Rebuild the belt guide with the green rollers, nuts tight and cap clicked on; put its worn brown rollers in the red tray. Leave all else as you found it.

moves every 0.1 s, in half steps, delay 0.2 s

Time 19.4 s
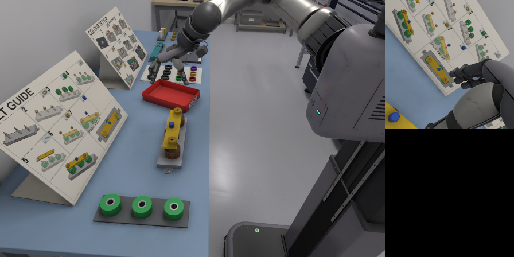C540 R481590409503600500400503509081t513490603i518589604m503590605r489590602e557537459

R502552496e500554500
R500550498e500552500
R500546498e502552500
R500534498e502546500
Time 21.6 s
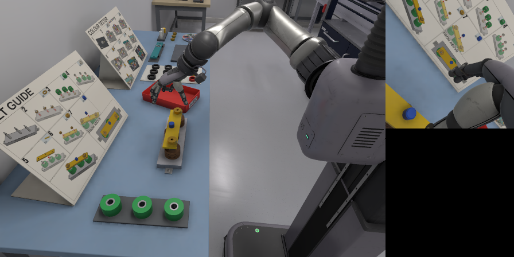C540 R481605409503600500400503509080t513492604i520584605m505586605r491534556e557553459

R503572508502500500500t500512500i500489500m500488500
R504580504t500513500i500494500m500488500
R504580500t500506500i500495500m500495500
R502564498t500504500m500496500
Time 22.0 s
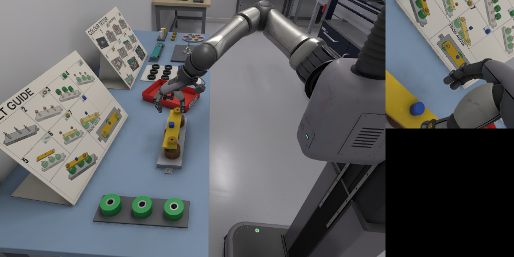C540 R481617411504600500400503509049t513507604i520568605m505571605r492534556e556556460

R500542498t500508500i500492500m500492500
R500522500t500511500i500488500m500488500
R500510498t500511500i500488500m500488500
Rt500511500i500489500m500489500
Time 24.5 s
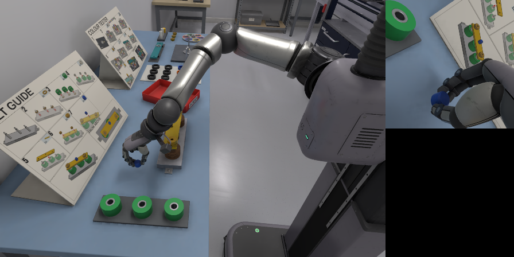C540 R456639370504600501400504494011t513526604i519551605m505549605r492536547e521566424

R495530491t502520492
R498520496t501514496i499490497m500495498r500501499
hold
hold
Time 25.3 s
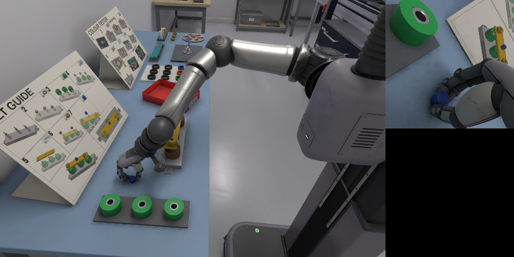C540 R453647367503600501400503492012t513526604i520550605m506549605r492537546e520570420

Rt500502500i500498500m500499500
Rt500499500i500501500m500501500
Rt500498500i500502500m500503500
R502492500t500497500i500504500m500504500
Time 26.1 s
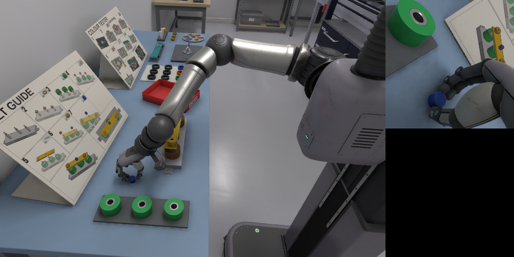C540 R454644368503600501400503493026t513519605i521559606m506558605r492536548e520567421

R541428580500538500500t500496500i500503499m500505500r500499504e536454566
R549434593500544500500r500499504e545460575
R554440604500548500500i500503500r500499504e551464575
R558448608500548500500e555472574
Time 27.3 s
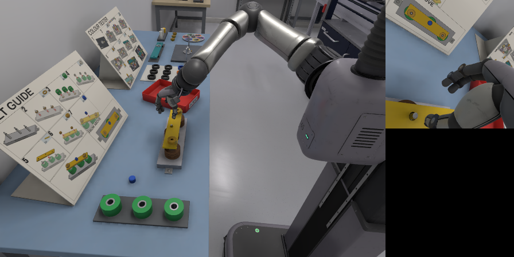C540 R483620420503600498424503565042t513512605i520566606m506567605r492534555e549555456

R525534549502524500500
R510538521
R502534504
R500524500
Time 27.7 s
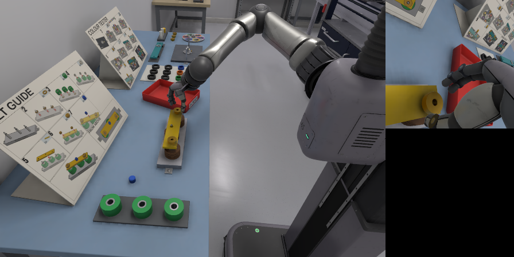C540 R489625431502600498436503577042t513512605i520566606m506567605r492534555e555558460

R500514498500502500500
hold
R500500498
hold
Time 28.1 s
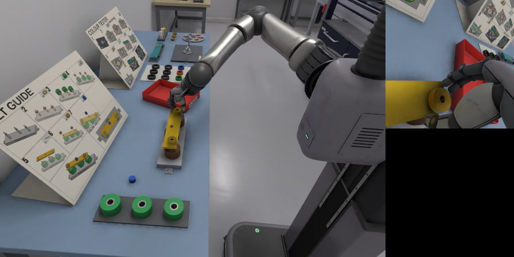C540 R489628431502600498437503577042t513512605i520566606m506567605r492534555e554559459

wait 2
Rt500502500i500498500m500498500
R498500498t500510500i500490500m500490500
Rt500512500i500487500m500488500
Rt500512500i500489500m500488500
Rt500499500m500495500
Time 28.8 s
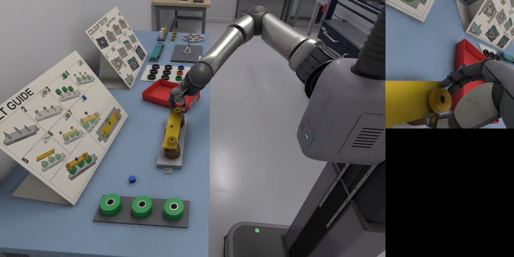C540 R489628431502600498437503577032t513517605i520561606m506561605r492534555e553559459

R500498500500492500500t501506499i499496499m499498499
R500500498500454498500t502517495i499491497m499494497r500500498e540518524
R500500498500408498500t503528490i498487495m499490495
R502500498500376500500t503530489i498486495m500489495r500500497
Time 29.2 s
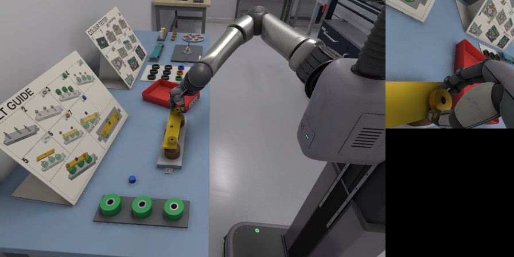C540 R488628431503600498434503575024t512518605i520555606m505555605r492534555e555560460

R500498498500372502500t502522493i498489497m500492497
R498496498500408502500t500506499i499496499m500498499r500500501
Rt499498500i501500500m500501500
R498496498t499496500i500501500m500502500
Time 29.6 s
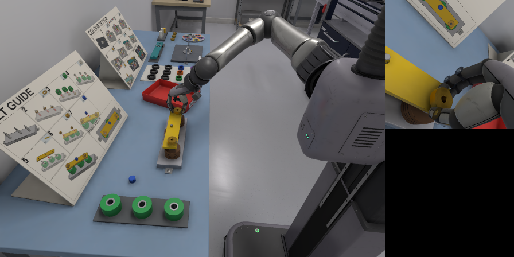C540 R486628431504600501401504517021t513521604i520556606m505554605r492534552e570564467

R498496498500500500500t499496500i500503500m500504500
R492498499500514502500t500496500i500504500m500505500
R484500502500528502500t500490500i500513500m500512501r500500501
R486502501500526500500t500487500i500516500m500515501
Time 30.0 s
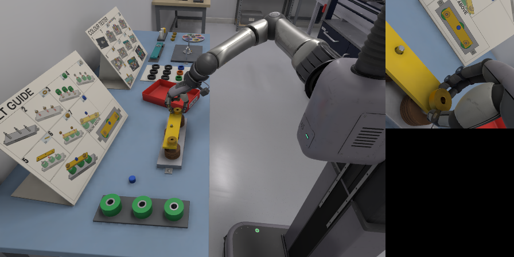C540 R485628430503600501400503505028t513517605i520558606m505558605r492534554e571565467

Rt500488499i500513499m500513500r500500501
R498500498
Rt500499500
hold
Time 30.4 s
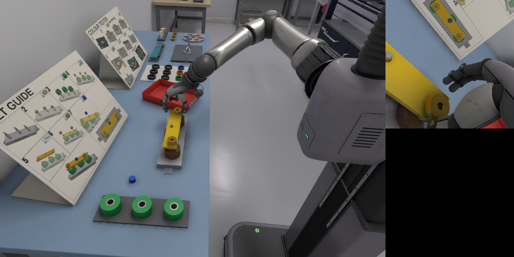C540 R483628431503600500402503518056t513504604i520573606m505573605r492534555e567563466

R498498498
R490498499
R484498502
R483498514
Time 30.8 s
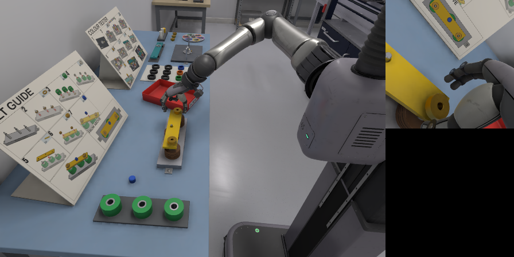C540 R483628431503600500402503518058t512504605i520575605m505574605r492534555e567563465

R484498525
R477498530t500504500
R468500523
R459500506t500507500
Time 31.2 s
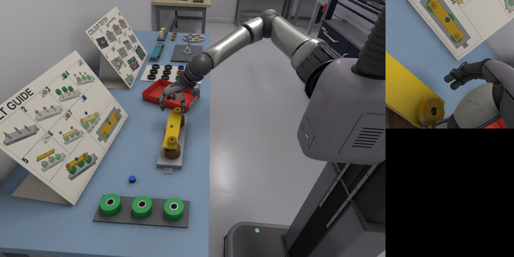C540 R481628434504600500402503518062t513500604i520575605m505574605r492534555e566563465

R459500488t501508500
R469498471t503508500
R484498460t505506501
R502498456
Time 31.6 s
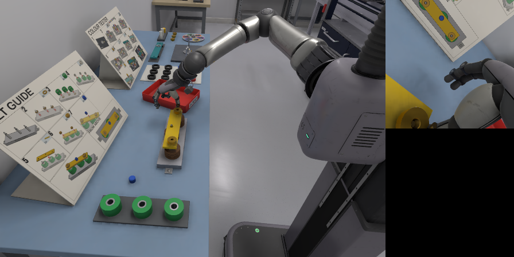C540 R474628435503600500402503518058t509504604i520575605m505574605r492534555e560561463

R518498460t506500501
R533496475t504497500
R539496492t502495500
R539496510t499495500
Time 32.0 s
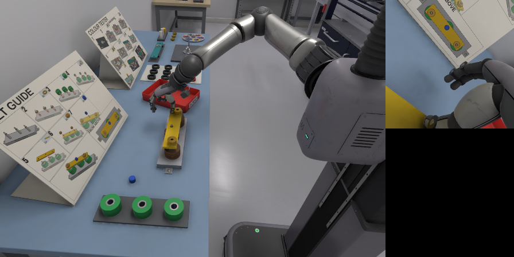C540 R474628429503600500402503518052t514510605i520575605m505574605r492534555e558560462

R532498525t496494500
R519498536t494494500
R502498542t491495499
R482498536t489499499e504510502
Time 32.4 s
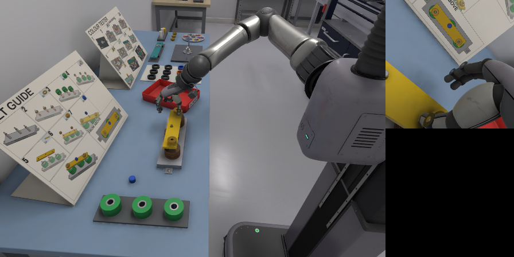C540 R480628430503600500402503518057t520505605i520575605m505574605r492534555e565562465

R467498525t490503500e484502494
R459498506t493505500
R459498488t498505500
R471500471t502503500
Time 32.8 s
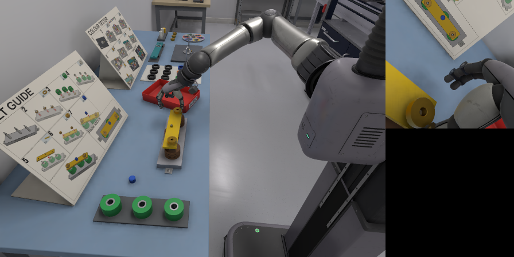C540 R478628436503600500402503518061t509501604i520575605m505574605r492534555e564562464

R485500462t505502500
R504500460t507501501
R520500462t508499501
R535500473t509496501
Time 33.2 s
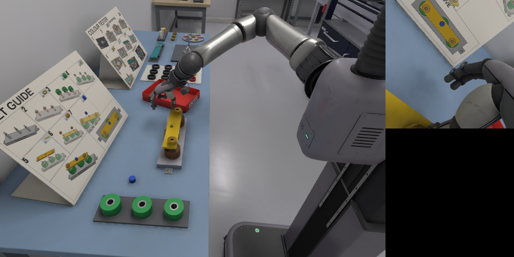C540 R473628432503600500402503518055t506507604i520575605m505574605r492534555e558560462

R543500490t507493500
R543500510t503491500
R534500525t499491500
R519500536t496492500
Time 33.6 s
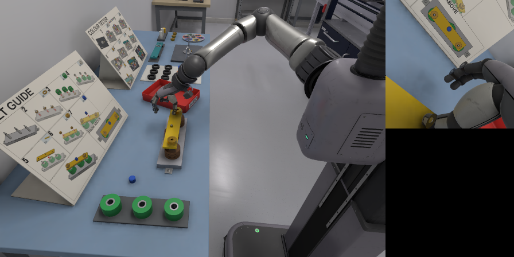C540 R477628428503600500402503518053t518509605i520575605m505574605r492534555e562561463

R500500540t493494499
R483500535t492498499
R469498525t491503500
R461498506t492506500
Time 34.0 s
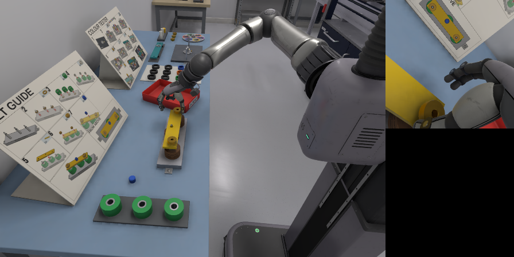C540 R480628434503600500402503518065t518497604i520575605m505574605r492534555e566562465

R461498488t496508500
R471498471t500508501
R483496462t503506501
R502496460t506505501
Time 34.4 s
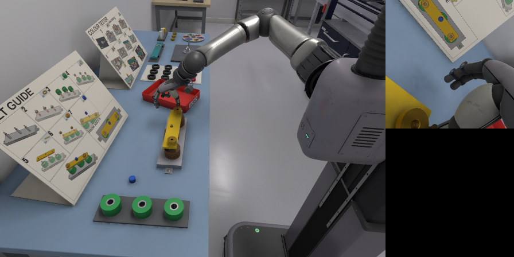C540 R474628435504600500402504518060t506502603i520575605m505574605r492534555e560560463

R518498462t508501501
R533500473t509498501
R542500486t507494500
R544500506t505492500
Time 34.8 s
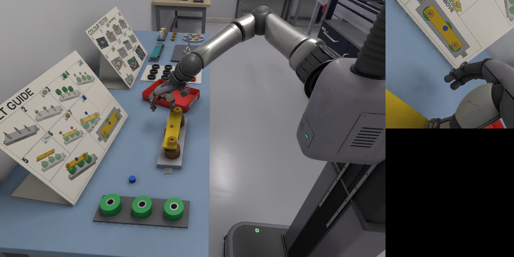C540 R474627429503600500402503518050t510512604i520575605m505574605r492534555e558559462

R538500520t501490499
R534500519t497491499
R529500511t494492499
R522500502t493495500
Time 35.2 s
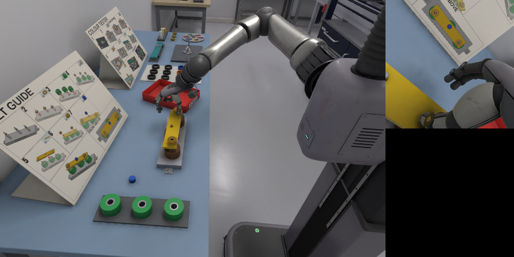C540 R480628429503600500402503518056t520506604i520575605m505574605r492534555e565561464

Rt496501500
Rt498503500
Rt499504500
hold
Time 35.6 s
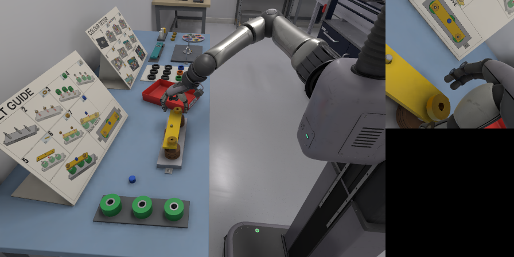C540 R484628431503600500402503518061t513501604i520575605m505574605r492534555e567562465

R498498500
R490500501e494506499
R481500506
R480502516
R481500528
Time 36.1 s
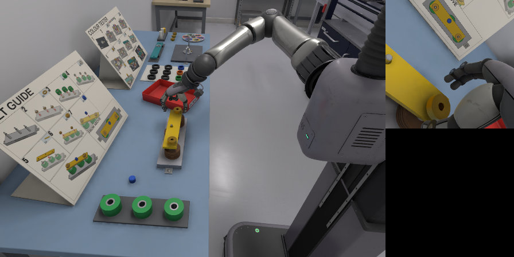C540 R483628431503600500402503518058t512504604i520575605m505574605r492534555e566563465

R477498530
R467498525t499505501
R461498506t499506501
R461498490t501507501
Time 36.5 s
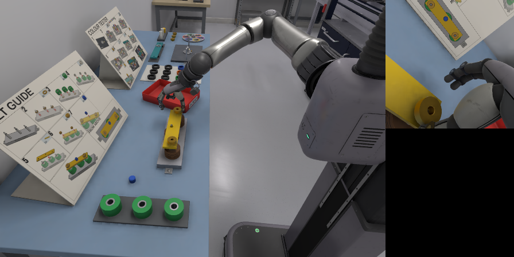C540 R480628435503600500402503518062t512500604i520575605m505574605r492534555e565562465

R470498473t503508501
R484498460
R502498458t506504500
R518498460t507500500
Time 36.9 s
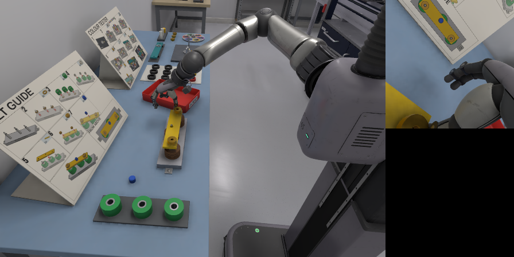C540 R474628434503600500402503518055t508507605i520575605m505574605r492534555e559560462

R533498473t507496500
R539500488t505493500
R539500508500502500500t502491500
R534500523t498490500
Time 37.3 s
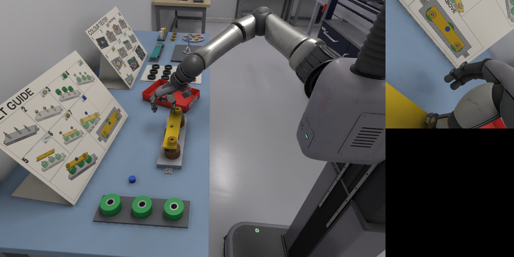C540 R476628428503600500402503518049t516513605i520575605m505574605r492534555e560560463

R521498534t495491499
R504498541t492493499
R482498536t491497499
R467498525t490502500
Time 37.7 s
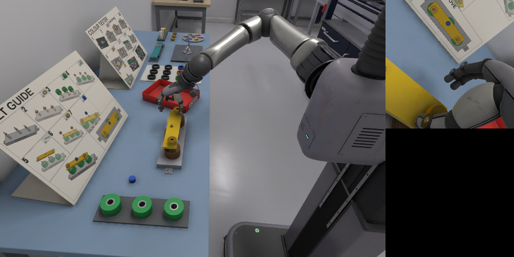C540 R481628432503600500402503519061t521501604i520575605m505574605r492534555e566562465

R461498506t491505500
R461500488t495506500
R472500473t499506500
R485498462t502505501
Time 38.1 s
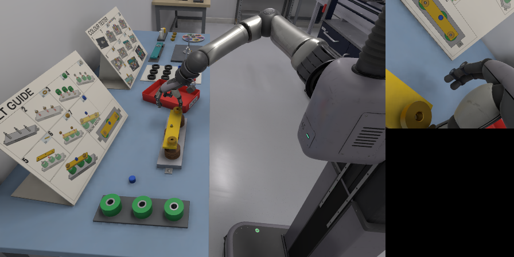C540 R476627436503600500402503519062t508500604i520575605m505574605r492534555e562561464

R502496460t506504501
R518498462t509501501
R533500473t510497501
R542502486t509492501
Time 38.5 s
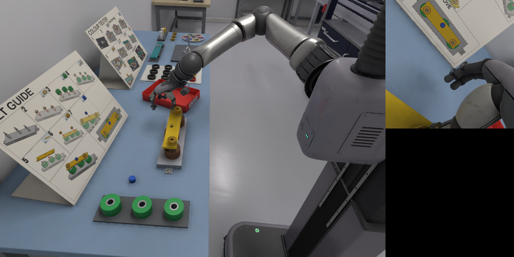C540 R473627431503600500402503518051t505511604i520575605m505574605r492534555e558559462

R543502508t506489501
R536502524t501488500
R519500536t497490499
R502500540t494493499
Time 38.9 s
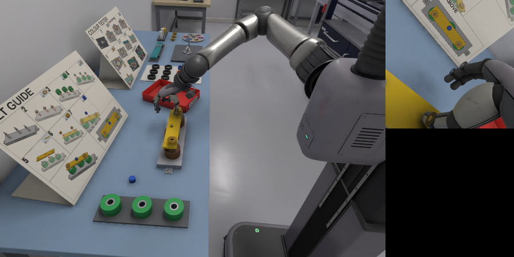C540 R479627429503600500402503519054t520508605i520575605m505574605r492534555e563561464

R483498535t493498499e510508505
R470496523t494502500
R461496504t496504500
R463496488t499505501
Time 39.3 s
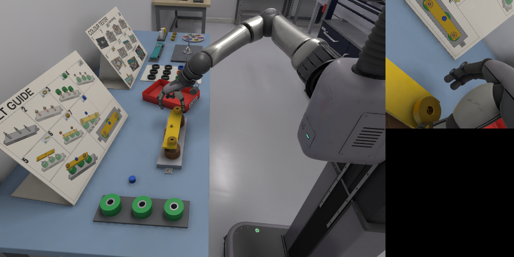C540 R479627435503600500402503519064t513498604i520575605m505574605r492534555e565562465

R473496471t501505501
R486496460t504504501
R504498458t506502500
R522500462t505498500
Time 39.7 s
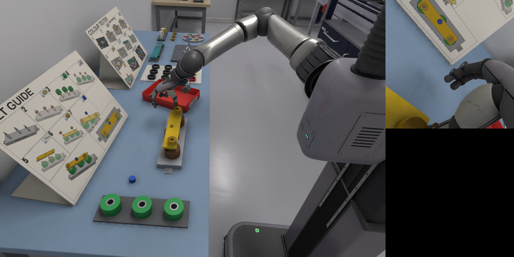C540 R473627434503600500402503518056t507506604i520575605m505574605r492534555e559560462

R535500475t503497500
R541500490
R539498508t499496500
R532498521
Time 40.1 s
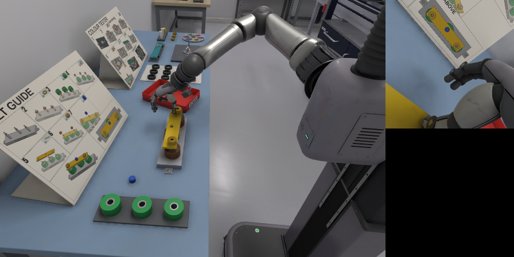C540 R476627428503600500402503519055t515507605i520575605m505574605r492534555e560560463

R529498517t497498499
R526500506
R518500498t498501500
Rt499501500
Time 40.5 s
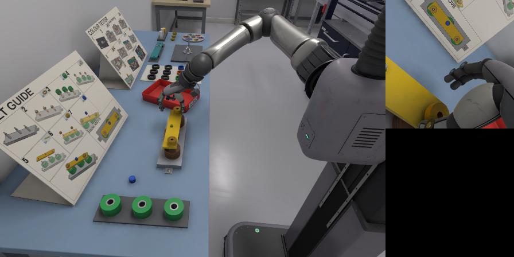C540 R482627431503600500402503519059t514503604i520575605m505574605r492534555e566562465

hold
R500498498t500501500
hold
R502498498500502500500t500505500i500495500m500496500
R508498497500516500500t500506500i500494500m500495500
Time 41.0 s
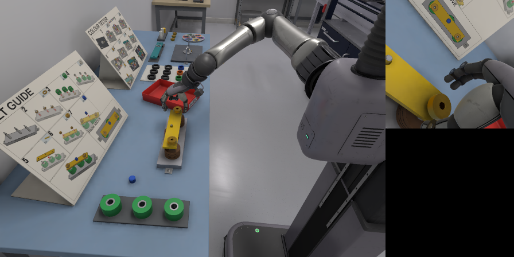C540 R484627431503600500402503519058t513504604i520575605m505574605r492534555e567562466

R516498496502534500500m500495500
R515498495502566500500t500506500m500498500
R509498495500596500500t500501500e432478471
R500500496500614500500m500499500e410476457
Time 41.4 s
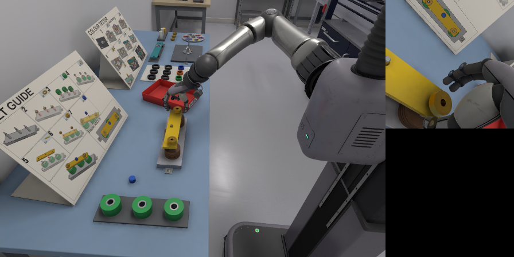C540 R487627431504600500407503536047t513510604i520569605m505569605r492534555e565561465

R498500498502622502500
R498500498502622500500
R500498498502616500500t500504500i500496500m500496500
R500498498502582500500t500512500i500488500m500488500
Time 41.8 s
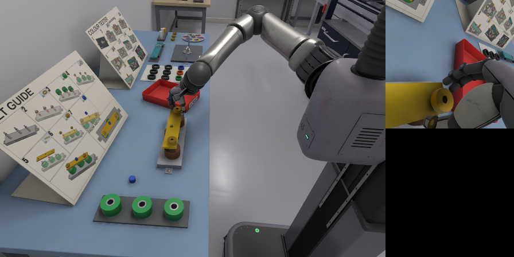C540 R489627430502600498453503588046t513510604i520569605m505569605r492534555e549557456

Rt500512500i500488500m500488500
Rt500511500i500488500m500488500
R502498498500502500500t500508500i499495500m500495500
Rt500499500i499500500m500499500
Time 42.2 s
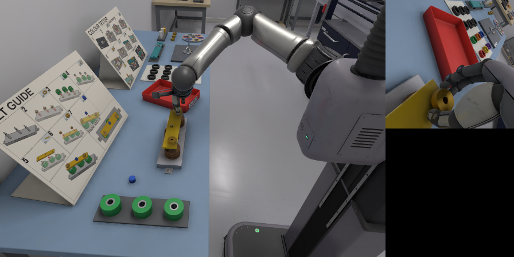C540 R490627429501600498487503599025t513520605i520557605m505557606r492534555e542557451

R502500498500492500500t500506498i499498499m500497498
R502500498500452500500t501512496i499494498m500493497r500500498
R502498500500408500500t501517495i499492498m500491497e564506548
R502498498500376500500m500492497r500500497
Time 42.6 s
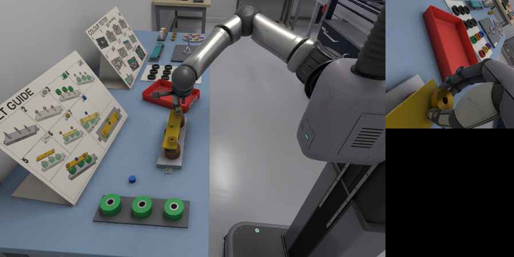C540 R490627430502600498480503598023t513520604i520556605m505556605r492534555e543557452

R502498498500366500500t501516496i499492498m500491497
R502498498500362500500r500500498
R502496498500368500500r500500498
R502488498500408502500
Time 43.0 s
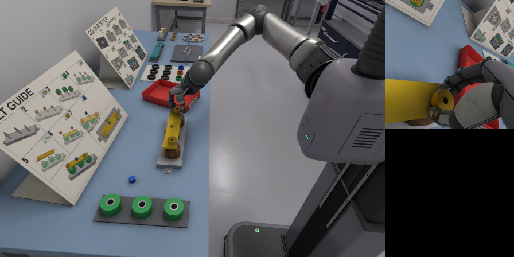C540 R487627431504600499417504556022t513521604i520555605m506556605r492534552e560560462

R500480498500452502500m499491497r500500498
R492470497
R478470494t500514496i499494498m499492497r500501498
R455486490500498500500t500511498i499496499m500494498e461486486
